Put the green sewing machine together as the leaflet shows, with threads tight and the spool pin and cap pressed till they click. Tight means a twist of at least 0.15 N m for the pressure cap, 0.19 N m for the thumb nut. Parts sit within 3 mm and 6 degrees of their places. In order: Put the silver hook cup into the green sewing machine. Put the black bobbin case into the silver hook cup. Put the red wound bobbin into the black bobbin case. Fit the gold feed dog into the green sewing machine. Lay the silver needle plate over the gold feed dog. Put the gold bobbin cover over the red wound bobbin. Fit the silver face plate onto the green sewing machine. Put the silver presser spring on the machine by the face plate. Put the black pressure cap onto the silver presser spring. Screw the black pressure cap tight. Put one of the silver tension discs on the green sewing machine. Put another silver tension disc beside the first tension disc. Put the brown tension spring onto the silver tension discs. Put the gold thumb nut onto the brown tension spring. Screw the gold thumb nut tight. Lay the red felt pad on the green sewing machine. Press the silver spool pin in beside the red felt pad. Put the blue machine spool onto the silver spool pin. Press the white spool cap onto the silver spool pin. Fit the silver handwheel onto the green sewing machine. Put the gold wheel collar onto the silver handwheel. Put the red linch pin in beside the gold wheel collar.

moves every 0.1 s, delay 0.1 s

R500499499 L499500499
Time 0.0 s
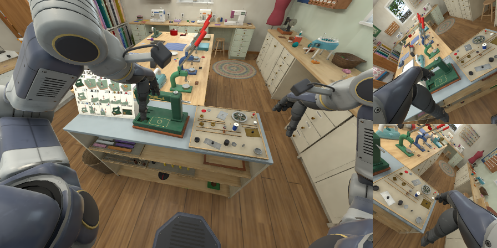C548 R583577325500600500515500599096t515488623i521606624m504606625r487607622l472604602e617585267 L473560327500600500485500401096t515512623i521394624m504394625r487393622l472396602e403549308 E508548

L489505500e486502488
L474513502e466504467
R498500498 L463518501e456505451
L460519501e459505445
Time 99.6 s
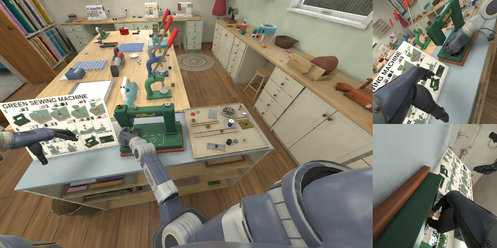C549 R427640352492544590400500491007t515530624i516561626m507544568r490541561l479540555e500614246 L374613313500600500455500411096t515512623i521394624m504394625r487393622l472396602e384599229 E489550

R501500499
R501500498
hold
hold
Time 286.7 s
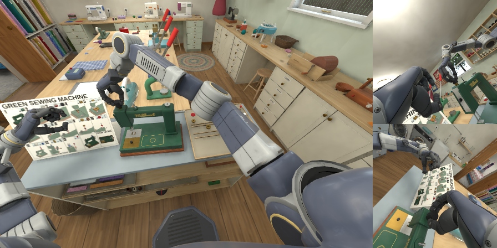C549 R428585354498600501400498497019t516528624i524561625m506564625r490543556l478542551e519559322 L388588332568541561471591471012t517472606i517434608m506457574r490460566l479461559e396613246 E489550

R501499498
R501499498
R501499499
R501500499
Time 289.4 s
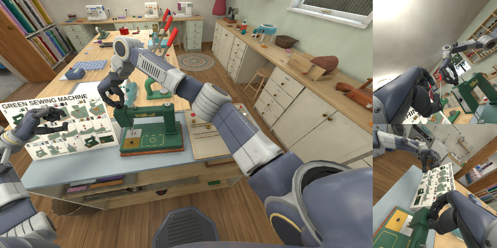C549 R427587354497600501400497500019t515529624i524561625m505564625r490543556l478542551e520561322 L388588332568541561471591471012t517472606i517434608m506457574r490460566l479461559e396613246 E489550

R502501500500516500500
R501501500500518500500
R501501500500518500500
R501501500500518500500
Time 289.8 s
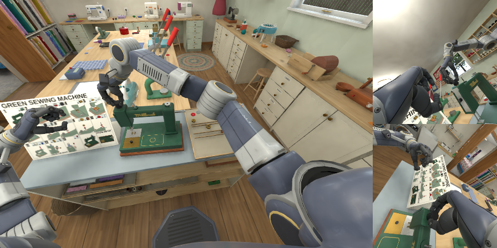C549 R427587354498600502403497525019t515529624i524561625m506564625r490543556l478542551e524559324 L388587332568541561471591471012t517472606i517434608m506457574r490460566l479461559e396613246 E489550

R501501500500518500500
R502501500500518500500
R502501500500518500500
R502501500500518500500e497492499
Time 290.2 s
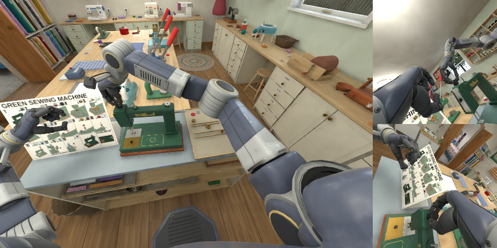C549 R427587354498600502413497549019t515529624i524561625m506565625r490543556l478542551e524558324 L388587332568541561471591471012t517472606i517434608m506457574r490460566l479461559e396613246 E489550

R502501500500518500500
R502502500501518500500
R503502500501518499500
R502501500500518499500
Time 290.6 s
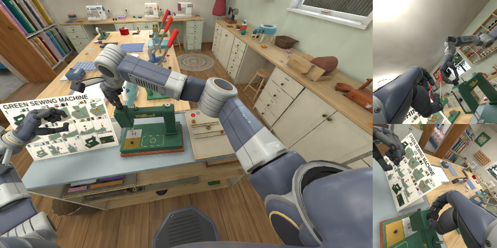C549 R427588354498600503429497571019t515529624i524561625m506565625r490543556l478542551e522556323 L388589332568541561471591471012t517472606i517434608m506457574r490460566l479461559e396613246 E489550

R502502500500518500500
R503502500500518500500
R503502500500518500500
R503502500500518499500e485493491
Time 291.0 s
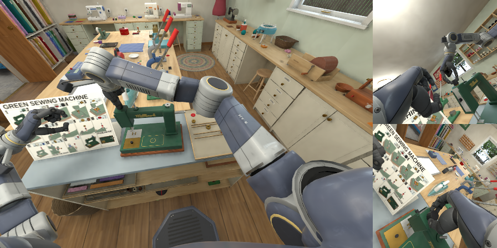C549 R427588354499600503450497587019t515529624i524561626m506565625r490543556l478542551e517554321 L388589332568541561471591471012t517472606i517434608m506457574r490460566l479461559e396613246 E489550

R503502500500518499500
R503502499500518500500
R504502499500518500500
R504502499499518499500
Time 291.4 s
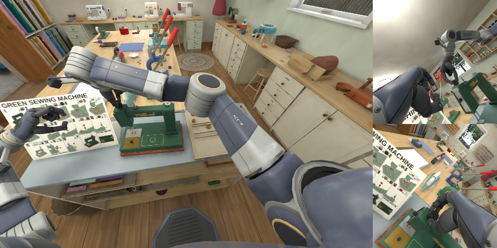C549 R427587354500600503472497596019t515529624i524561626m506565625r490543556l478542551e513551318 L388587332568541561471591471012t517472606i517434608m506457574r490460566l479461559e396613246 E489550

R504502499499519499500
R503502499500519499500
R503502499500517500500t499516495i498491497
R504501499500514500500
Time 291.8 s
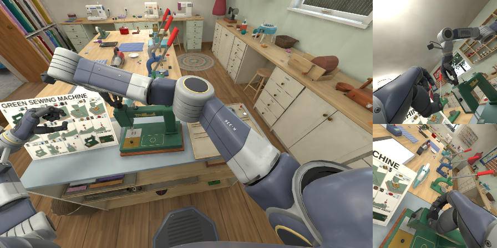C549 R427587354501600503502497600019t516529624i524561626m506565625r490543556l478542551e502550310 L389587332568541561471591471012t517472606i517434608m506457574r490460566l479461559e396613246 E489550

R504501499500510499500
R503501499500506499500
hold
hold
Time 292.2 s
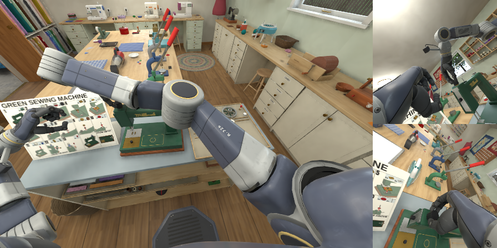C549 R427587355501600502515497599019t515529624i524561625m506565625r490543556l478542551e499549307 L389587332568541561471591471012t517472606i517434608m506457574r490460566l479461559e396613246 E489550

Rt500512496i499494498m500493497
Rt500504499i500498499m500497499
Rt500499500i500501500m500501500
Rt500498500i500502500m500502500
Rt500497500i499503500m500503500
Rt500496500i499504500m500504500
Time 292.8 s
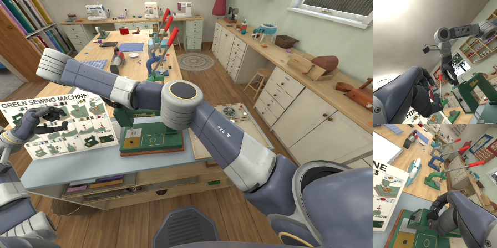C549 R427587355501600503515497599022t515527624i524563625m506566625r490543556l478542551e498549307 L389587332568541561471591471012t517472606i517434608m506457574r490460566l479461559e396613246 E489550

Rt500493500i500511500m500507500r500498503l500499502
Rt500495500i500510500m500505500r500499503l501498506
Ri500506500r500498506
Rm501501500r500499503l500499502
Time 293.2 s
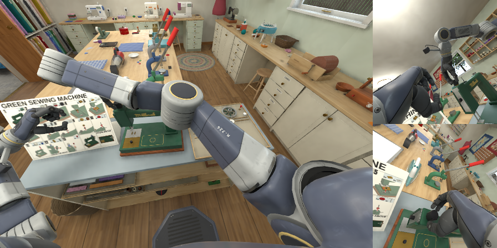C549 R427587354502600502515497599038t515521624i524573625m506573625r490542559l479540555e498550307 L388587332568541561471591471012t517472606i517434608m506457574r490460566l479461559e396613246 E489550

Rr500500502l500500502
R503500499500496500500r500500502l500500502
R503500499500492500500
R503500499500488500500r500500502l500500502e515499513
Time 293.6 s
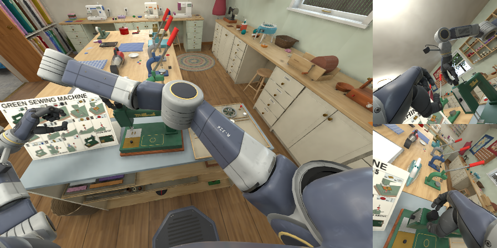C549 R427587354502600502513497599038t515520624i524573625m507573625r490541562l479539558e499550308 L388587332568541561471591471012t517472606i517434608m506457574r490460566l479461559e396613246 E489550

R502499498500484500500r500500502
R502499498500483500500r500500502
R502499499499482500500
R501499499499482500500r500499501
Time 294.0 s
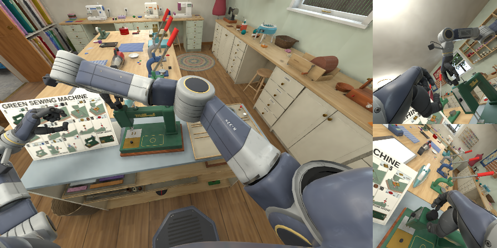C549 R427588354502600503491497600038t515520624i524573625m507573625r490541565l478539559e507550314 L388588332568541561471591471012t517472606i517434608m506457574r490460566l479461559e396613246 E489550

R501499499500483500500r500499501
R502499498500483500500
R502499498500483501500
R502499498500482501500
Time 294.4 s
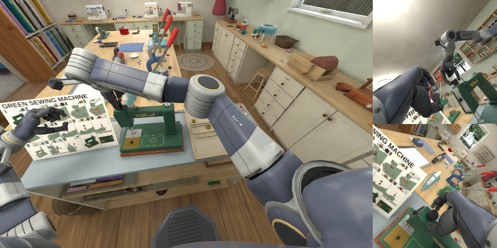C549 R427588354501600503464498593038t515520624i524573625m507573625r490540566l478539559e514552319 L388588332568541561471591471012t517472606i517434608m506457574r490460566l479461559e396613246 E489550

R502499499499482500500e512503506
R501500499499483500500e510502505
R501499499500483500500
R502499498500483500500
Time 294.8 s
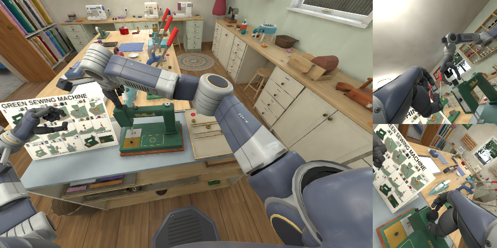C549 R427588354501600502441499581038t515520624i524573625m507573625r490540566l478539559e520554322 L388588332568541561471591471012t517472606i517434608m506457574r490460566l479461559e396613246 E489550

R502499498500483500500
R501499499499482500500
R501499499499482500500
R502499499500483500500
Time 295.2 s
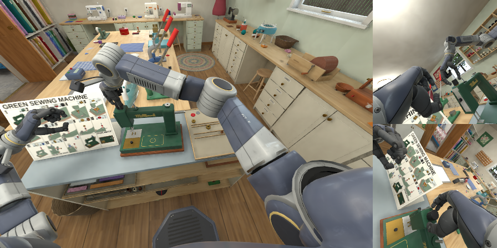C549 R427588354501600502421499562038t515520624i524573625m507573625r490540566l478539559e523557323 L388589332568541561471591471012t517472606i517434608m506457574r490460566l479461559e396613246 E489550

R502499499500483501500
R502499499499483500500
R502499499499482500500
R502499498500482500500
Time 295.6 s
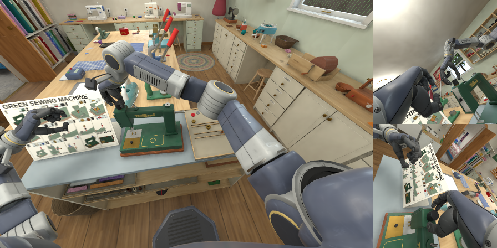C549 R427588354500600501407500536038t515520624i524573625m507573625r490540566l478539559e523560324 L388589332568541561471591471012t517472606i517434608m506457574r490460566l479461559e396613246 E489550

R502500498500483500500
R502500498499483500500
R502499498499483500500
R501499499500486500500
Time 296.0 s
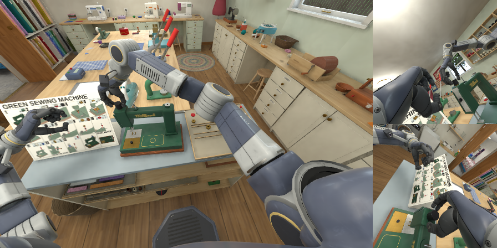C549 R427588354500600500401500513038t515520624i524573625m507573625r490540566l478539559e521561323 L388589332568541561471591471012t517472606i517434608m506457574r490460566l479461559e396613246 E489550

R501499498500490500500
R502499498500495500500
hold
R502499499
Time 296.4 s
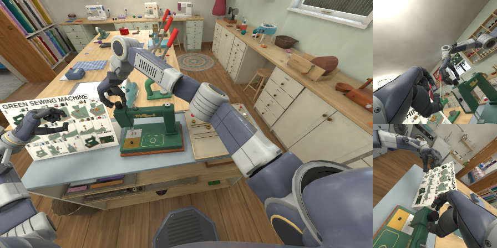C549 R427588354500600500400500498038t515520624i524573625m507573625r490540566l478539559e518560321 L388589332568541561471591471012t517472606i517434608m506457574r490460566l479461559e396613246 E489550

hold
Rt500504500i500496500m500497500
Ri500495500m500496500
Rt500504500i500495500m500496500
Rt500503500i500495500m500496500
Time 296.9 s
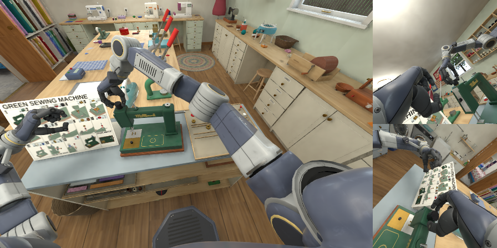C549 R427588354500600500400500498031t515524624i524569625m507570625r490540566l478539559e518560321 L388589332568541561471591471012t517472606i517434608m506457574r490460566l479461559e396613246 E489550

Rt500503501i500495500m500496501
Ri500495500m500496501
Rt500504500i500495500m500495500
Rt500506500i500495500m500499500
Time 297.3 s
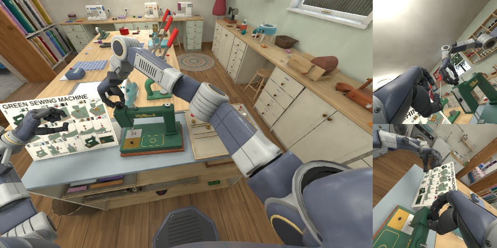C549 R427588354500600500400500498023t515526625i524563626m507566626r490540566l478539559e518560321 L388589332568541561471591471012t517472606i517434608m506457574r490460566l479461559e396613246 E489550

Rt500502500i500494500
Ri500496500
Rt500511497i499495498m499493497r500500499l501500499
Rt501520494i498492497m499489496r500500497l501500497
Rt502520494i498492497
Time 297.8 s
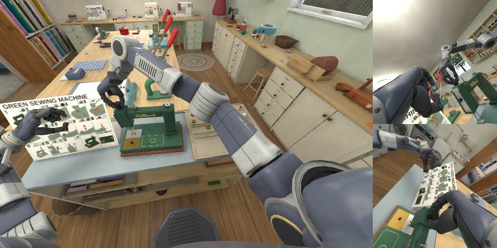C549 R427588354500600500400500498020t515528625i524560626m506565625r490540565l479539559e518560321 L388589332568541561471591471012t517472606i517434608m506457574r490460566l479461559e396613246 E489550

Rt501520494i499491497m500489497r500500497
Rr500500497l500500498
R502499500m500489496l500500498
Ri498491497r500500497l500500498
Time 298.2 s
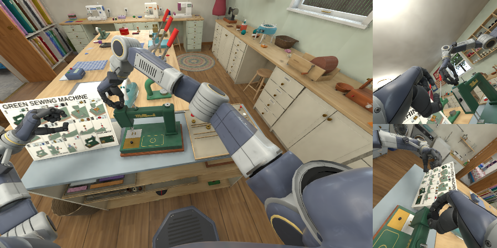C549 R427588354500600500400500498018t516529625i524559625m506565626r490540562l479539556e518560321 L388589332568541561471591471012t517472606i517434608m506457574r490460566l479461559e396613246 E489550

R502499500t501521493r500500497l501501498
Rt501522492i498490496m499488495l500501498
Rt501525492i497489496m499487495r500501498l500501498
Rt501526490i497488495m499486494r500501498l500501498
R502499500500502500500m500486494
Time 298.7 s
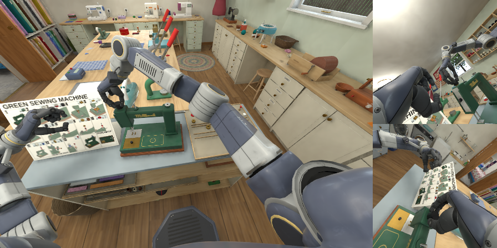C549 R427588354500600500400500498018t516529625i524559625m506564626r490540558l479541553e517560321 L388589332568541561471591471012t517472606i517434608m506457574r490460566l479461559e396613246 E489550

R502499501500506500500r500501499l500501499e504497502 Le499500501
R502499501501510500500
R502499501501514500500
R502499501500517501500r499501499
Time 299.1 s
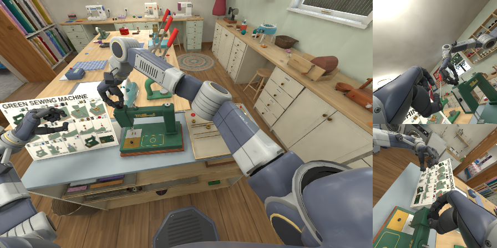C549 R427588354500600500401500511017t516529624i524559625m506564626r490541557l478542551e521559323 L388588332568541561471591471012t517472606i517434608m506457574r490460566l479461559e396613246 E489550

R502499501500518500500
R502500501500518500500
R502500501501519500500
R503500501500519500500
